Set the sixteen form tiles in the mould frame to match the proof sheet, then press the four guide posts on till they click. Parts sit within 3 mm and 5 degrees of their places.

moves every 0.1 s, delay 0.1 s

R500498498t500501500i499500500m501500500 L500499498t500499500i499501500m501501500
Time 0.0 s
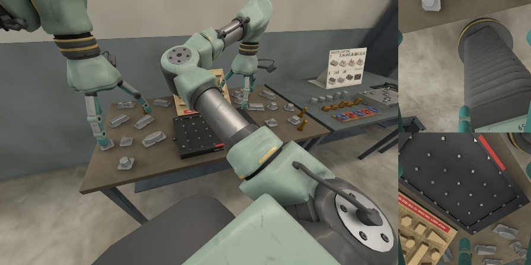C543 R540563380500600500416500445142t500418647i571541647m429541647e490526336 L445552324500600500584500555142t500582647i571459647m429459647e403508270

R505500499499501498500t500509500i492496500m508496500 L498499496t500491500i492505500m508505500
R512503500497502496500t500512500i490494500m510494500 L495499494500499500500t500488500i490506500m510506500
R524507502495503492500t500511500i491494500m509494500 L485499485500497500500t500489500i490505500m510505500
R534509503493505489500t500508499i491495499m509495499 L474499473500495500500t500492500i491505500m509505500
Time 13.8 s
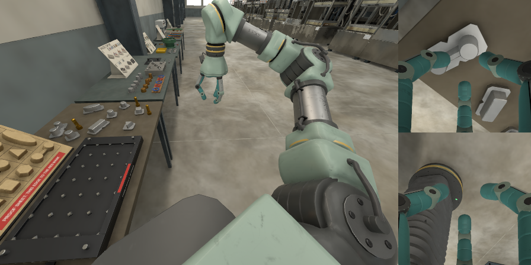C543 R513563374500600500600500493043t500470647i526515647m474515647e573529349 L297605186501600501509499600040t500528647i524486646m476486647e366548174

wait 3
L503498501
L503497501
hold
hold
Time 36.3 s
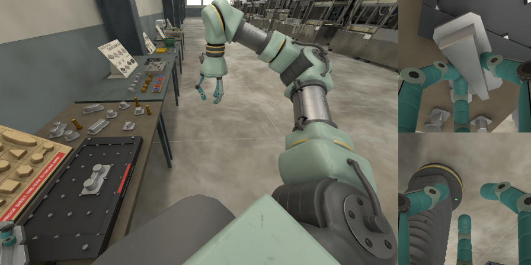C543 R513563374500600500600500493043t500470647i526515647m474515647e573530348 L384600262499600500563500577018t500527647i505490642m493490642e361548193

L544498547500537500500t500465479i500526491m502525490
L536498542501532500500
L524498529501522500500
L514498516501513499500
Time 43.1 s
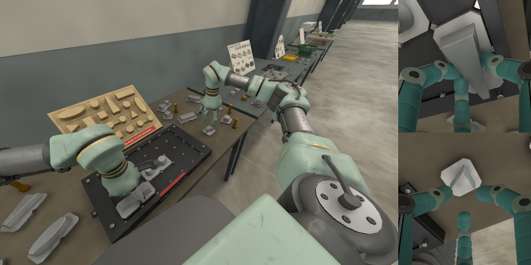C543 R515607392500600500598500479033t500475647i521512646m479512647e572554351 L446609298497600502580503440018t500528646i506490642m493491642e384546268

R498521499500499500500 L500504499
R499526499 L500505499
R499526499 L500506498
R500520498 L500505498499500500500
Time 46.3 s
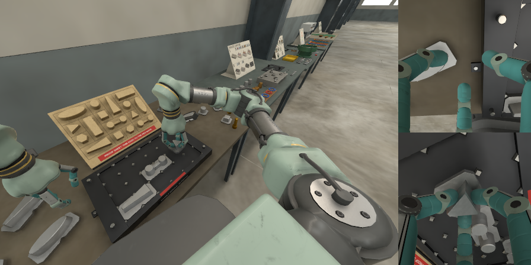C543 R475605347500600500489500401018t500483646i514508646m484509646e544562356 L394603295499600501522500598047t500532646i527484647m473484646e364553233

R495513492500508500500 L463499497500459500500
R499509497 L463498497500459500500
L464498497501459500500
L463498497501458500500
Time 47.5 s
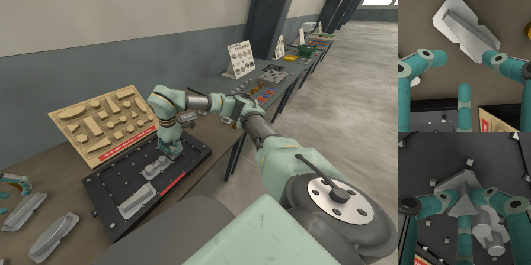C543 R472610344500600500479500402018t500483646i514508646m484509646e540566355 L354606292501600500404501527047t500532646i527484647m473484646e362558223

L495518500500493501500
L499510499
L501504499
hold
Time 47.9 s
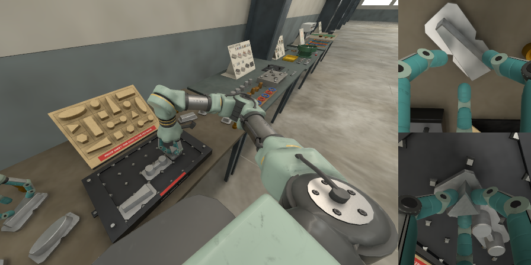C543 R473610344500600500479500402018t500483646i514508646m484509646e540566355 L351613292500600500402500517047t500532646i527484647m473484646e363563223

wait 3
Ri465482471m536480470
R502498500 L503498500
hold
hold
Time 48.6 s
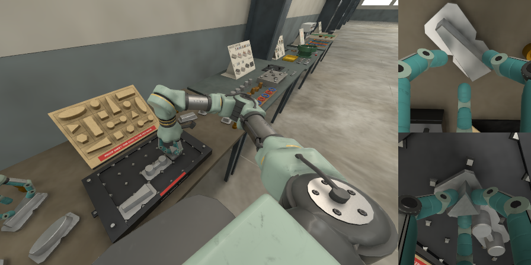C543 R473610344500600500479500402018t500483646i514508646m484509646e540566355 L352613292500600500402500518047t500532646i527484647m473484646e363564223

hold
R501501500 L502501499i501499500m499500500
R501503500 L502505498
R501505500 L502512498
R501506499 L502517499
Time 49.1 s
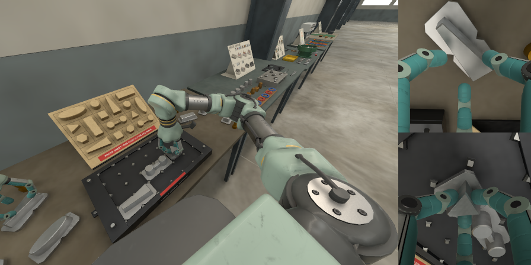C543 R473610344500600500479500402018t500483645i514508646m484509646e541566355 L352614292500600500402500518048t500532646i528484647m473484646e363564223

R501506499499500501500 L502516499
R501506499 L502511499
R502505500499500502500 L501505499
R502504499
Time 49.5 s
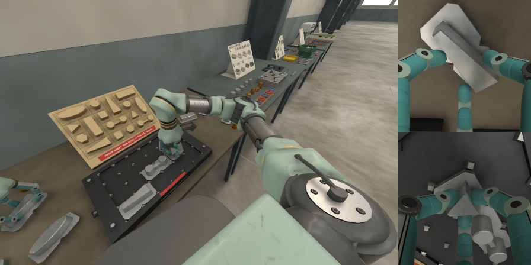C543 R473613344500600499479499402018t500483645i514508646m484509646e541568355 L352620292500600500402500518048t500532646i528484647m472484646e363568222

hold
R501501499
hold
hold
Rt500514493i480490489m521489488 L501499500t500492500i493504500m506504500
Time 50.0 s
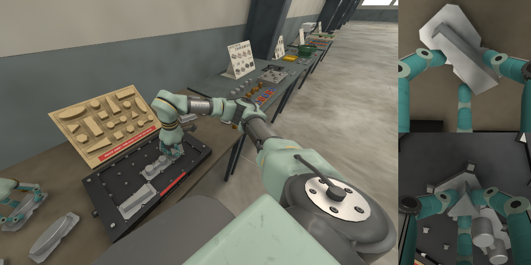C543 R473614345498600499479498402018t500483646i514508646m484509646e542569355 L352620292500600500402500518048t500532646i528484647m472484646e363568223

R501499499t500500501i499500500m501500500 L501500500t500488500i490506500m510506500
R501496499t500499500i501501500m499501500 Lt500488500i490506500
R501491499t500498500i502501500m498501500 Lt500499500i498501500m507504500
R501483499t500497499i502501499m498501499 Lt500488494i488509493m511509493
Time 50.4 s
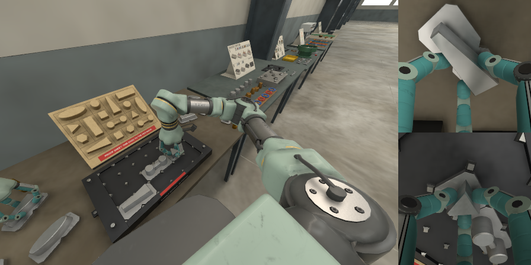C543 R473613345498600499479498402023t500481647i515510647m482510647e542569355 L352620292500600500402500518035t500526648i521486648m479486647e363568223

R501476500t500495500i505503500m496502500 Lt500476487i475518483m524517484
R501479500i505503500m497502500 Lt500467481i467522474m530522475
R502486500 Li476521480m523521480
R506494505500499500500t500498500i503501500 L501496500t500465480i486522486m514522487
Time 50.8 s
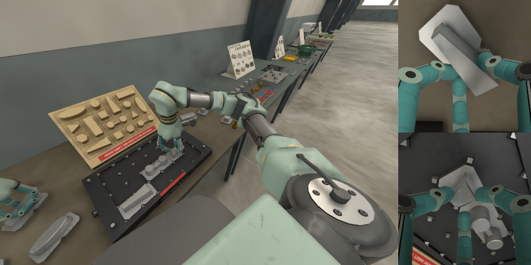C543 R473607345498600499479499402031t500477646i520512646m479512647e541564356 L352621292500600500402500518019t500525646i505488640m494488640e363568223

R513497512500497500500 L503492501500501500500t500467482i489523488m512523488
R527499526500492500500 L510481505500506500500m511523488
R539499538500488500500 L519469511500512500500t500467481i490524487m510524487
R549499548500485500500 L533457519501522500500
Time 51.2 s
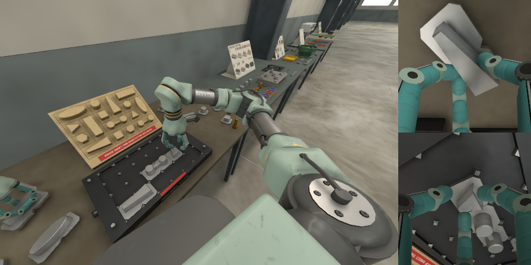C543 R479606350499600499485499401034t500475646i522513646m478513647e546562356 L354618293500600500402500521019t500525647i506488641m494488641e364567223

R553499552501484500500 L545452525500530500500i491524487m508524487
R555499554501484500500 L553456530500536500500i492524488m507525488
R555499555501484500500 L555465531500538500500
R554499554501483500500 L556479532500539500500t500466480i494525489m506525489
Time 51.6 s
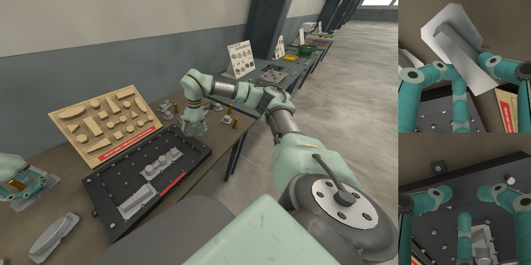C543 R497606369499600499504499400034t500475646i522513646m478513647e563558354 L369603302500600500417500556018t500526647i506489641m494489641e364558231

R554499554501483500500 L556488532500539500500m505526489
R553498554501483500500 L556495532500539500500i495525489m504526489
R554498554501483500500 L555497532501539500500i496525490m503526490e522499544
R553498553501483499500 L556498531501539500500t500464479i497526490m502526490e524498544
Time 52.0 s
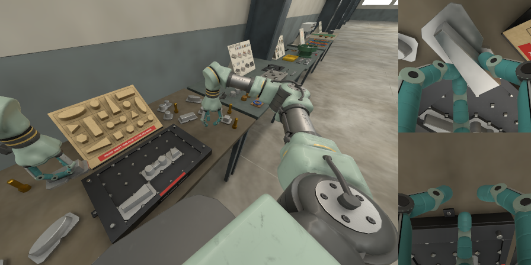C543 R516606389499600499525499403034t500475646i522513646m478513647e575554350 L389599314500600499453500588018t500527647i506490642m494489641e369552245

R553499553501483499500 L556498531501539500500
R550500550501484499500 L555497531500539500500i498526491m501526491
R546502546502485500500 L555497531500539500500
R535509535502488499500 L555497531500539499500
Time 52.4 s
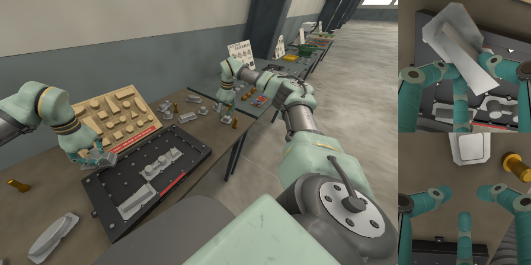C544 R535606409499600499544499410034t500475646i522513646m478513647e575551350 L409599326500600499501501600018t500527647i506490642m494490642e378550260

R523514523501492499500 L555498531501539499500
R510514510501496499500 L555499531501539499500
R503509502 L553501530501538500500e546499538
R499503498 L549507527501534500500e545504534
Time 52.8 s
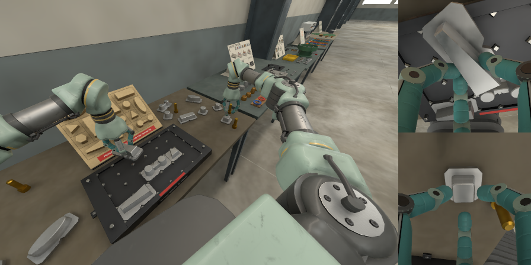C544 R544611417500600499552499415034t500475646i522513646m478513647e570552351 L429599337500600499548500588018t500527647i506490642m493490642e392547274

L542513523501529500500
L529520515501521500500
L516520508501512500500
R499498498 L506515502501505500500t500463478m501526491
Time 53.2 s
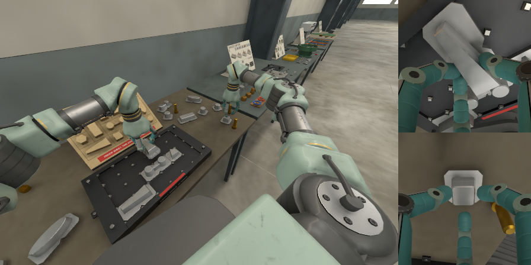C544 R543613417500600500552500415034t500475646i522513646m478513647e570553351 L442605345500600499574501568018t500527647i506490642m493490642e406549284

L501509499
hold
hold
hold
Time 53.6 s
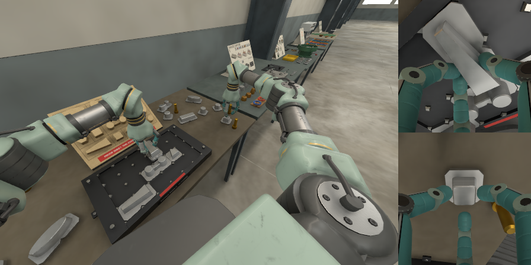C544 R543613417500600500552500415034t500475646i522513646m478513647e571553351 L444610346500600500577500564018t500527647i506490642m494490642e407552285

hold
hold
R499498497
R498497496 L498497498t500463477i499526491m500526491
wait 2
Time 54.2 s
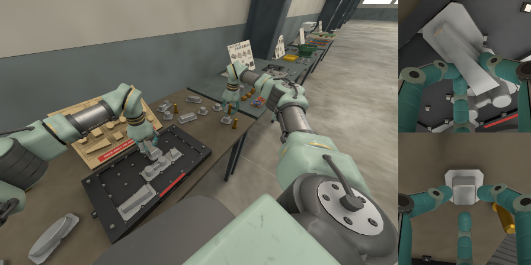C544 R543613417500600500552500415034t500475646i522513646m478513647e571553351 L444610346500600500576500564018t500527647i506490642m493490642e407552285

hold
R500501497500499500500t500496500i503502500m496502500 L500497497500499500500
R499505497t500493500i506503500m494504500 L499497497500498500500
R499512497500498500500m494503500e494513501 L499500497
R499517497 L500504498
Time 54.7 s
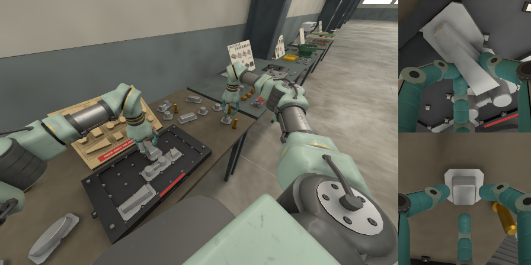C544 R543614416500600500553500415040t500472646i524514646m476514647e571553351 L444609346500600500576500565018t500527647i507490643m493490642e407552285

R499516497 L501507498
R499511498 L501506498500499502500
L501504498
L501503498500500503500
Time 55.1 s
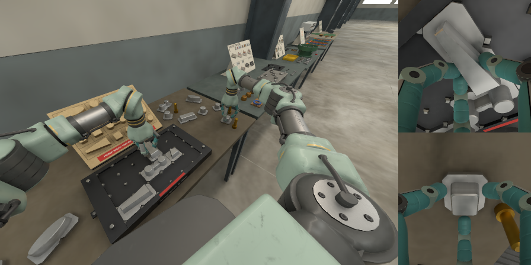C544 R543619416500600500554500416048t500468646i528516646m472516647e571557351 L444612346498600500575501566018t500527647i507490643m493490642e407553285

R500498497
hold
hold
L500498498500500500500
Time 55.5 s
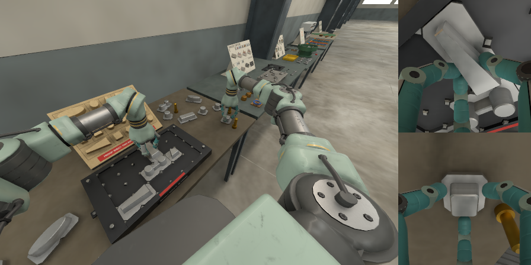C544 R543620416500600500554500416048t500468646i528516646m472516647e571557351 L444613346496600499575503566018t500527647i506490643m493490642e408553286

hold
Rt500503500i497498500m504498500 L500499498t500470484i498518493m501518494
R500499499500501500500t500511500i490495500m511494499 Lt500489496i499505498m501504498
Rt500511500i490495500m511494500 L500497498t500501500i501500500m499500500
Ri493496500m507496500 L500494498t500502500i502499500m498499500
Rt500507496i489493494m512493494 L499489498t500503500i503499500m497499500
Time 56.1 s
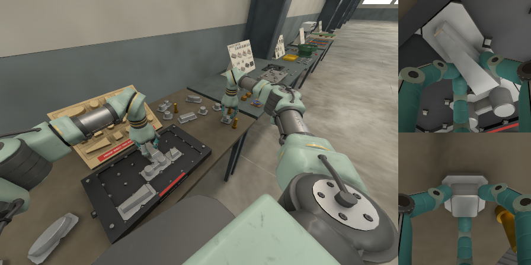C544 R543620416500600500553500415036t500475647i523514647m478513648e570557351 L444612346496600499575503566021t500529647i507489643m493489642e408553286

Rt500518490i476485484m525485483 L498480498500499500500t500503499i504499500m496499500
Rt500528483i465479473m536479472 L494473495500497500500t500507500i515495503m486495503
R499496498i466481475m534480474 L483474488500491499500t500504500i516495504m485496504
R497491496m533481476 L469482480501484499500t500499500i514496503m486497503
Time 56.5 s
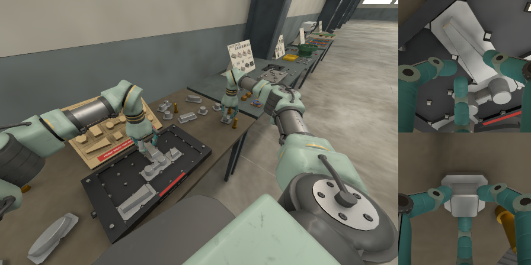C544 R542620416500600500553500415033t500475646i522512646m480512646e570557351 L443606345496600499574503568034t500534647i515487644m485486644e407549286

R490479490500501500500 L452491471501475499500m492499502
R480466482500502500500m533480476 L441496464501469500500i504500501m495499501
R465453470500503500500 L435498460501466500500e452510460
R454448460500503500500 L434499459500465500500
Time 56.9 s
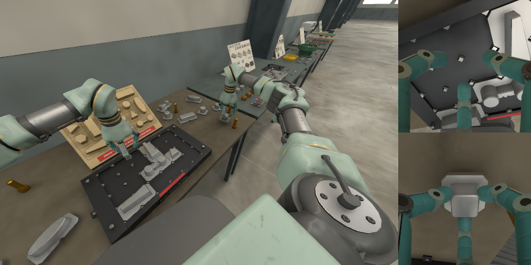C544 R538613413500600500552500415033t500476645i521513646m480512646e572555350 L425602335497600500549501587046t500532647i526484646m474484646e393548276

R445452453500504500500 L434499459500465499500i501500500
R442461450500504500500 L434498460500465500500
R441475449500504500500 L434499460501465500500
R441486449499504500500 L434499460501465500500
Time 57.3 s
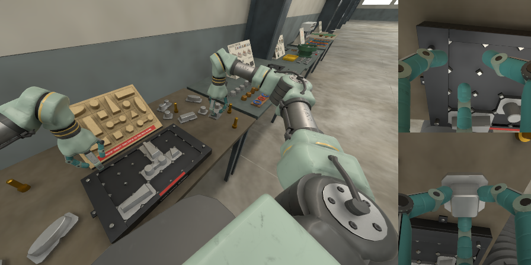C543 R519596397500600501548500412032t500476645i521513646m480512646e573547351 L402602321498600500507501600047t500532647i527484647m473484646e377550259

R441494450499504500500 L434499460501465500500
R440497450499504500500e477502505 L434499460500465500500e479507455
R441498450500504500500e459505509 L434499460500465500500
R441497450499504500500e455507508 L433499460500465500500
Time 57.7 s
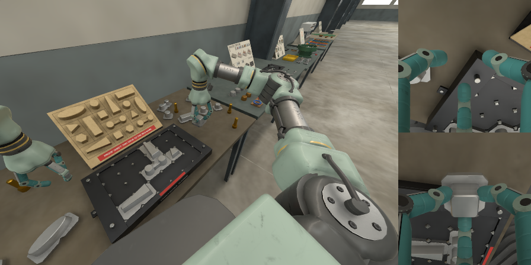C543 R498595380500600500543500410032t500476645i521513646m480512646e564547353 L378602308498600500464500593047t500532647i527484647m473484646e367552241

R440498450499504500500e448511507 L433499460501465500500
R441498450499504501500i467479476 L434499460501465500500
R441499450500504501500 L435499460500465500500
R442499450500504500500 L435499460500465500500
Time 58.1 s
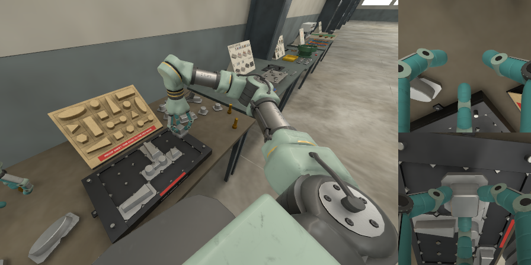C543 R476595362500600500539500408032t500476645i521512646m480512646e547550356 L354603294499600500427499568047t500532647i527484647m473484646e363554225

R442498451500504500500 L435499461500465500500
R443499451500504500500 L436502461500466500500
R446502453500504501500 L441508464500469500500
R451508457500504501500 L449515468500472501500
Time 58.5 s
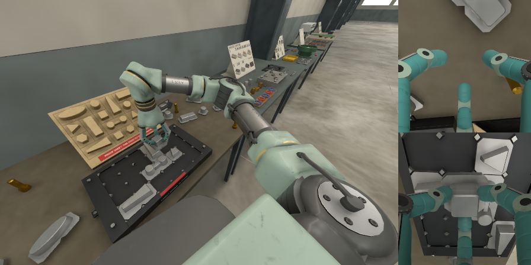C543 R455595345501600500534500406033t500476645i522512646m480512646e525551355 L330603280501600500405501531047t500532647i527484647m473484646e361553217

R463516468 L465521477500480501500
R476524479499502500500e471525488 L480522487500488501500
R490527490e487527493 L493518495
R498526496e495523496 L500510499
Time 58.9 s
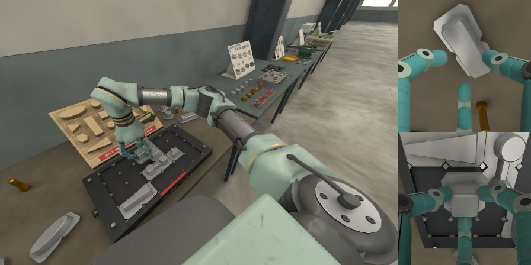C543 R442602334501600500530500405033t500476645i522512646m480512646e510556350 L317611272501600500400501508047t500532647i527484647m473484646e362556217

R501518499
R502509499
R501502499
L501499499
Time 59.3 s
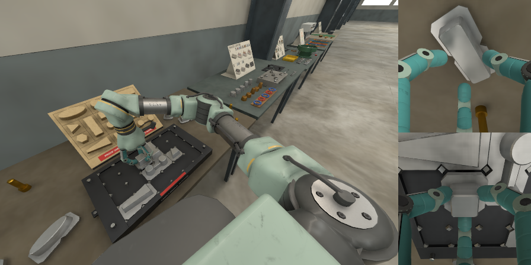C543 R441608333501600499530499405032t500476645i522512646m480512646e508562349 L317613272500600500400500508047t500532647i527484647m473484646e362558217

hold
hold
hold
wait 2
R503499500 L503498500
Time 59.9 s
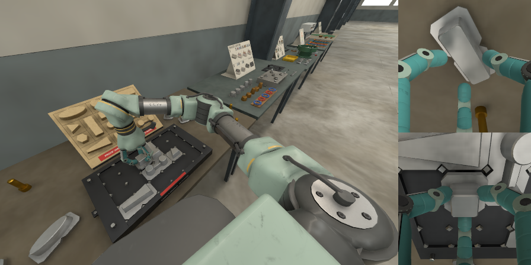C543 R441609333501600499530499405032t500476645i522512646m480512646e508562349 L317613272500600500400500508047t500532647i527484647m473484646e362558217

R504499501 L504498500
hold
hold
hold
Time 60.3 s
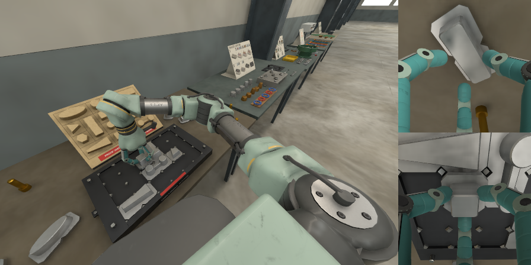C543 R442609334501600499530499405032t500476645i522512646m480512646e509562349 L317613272500600500400500508047t500532647i527484647m473484646e362558217

R500499499 L503500499t500501500i502499500m498499500
R498500498 L503504499500499500500t500505500i505497500m495498500
R499502498 L503511499
R500504499 L503517499
R502506500 L503516500
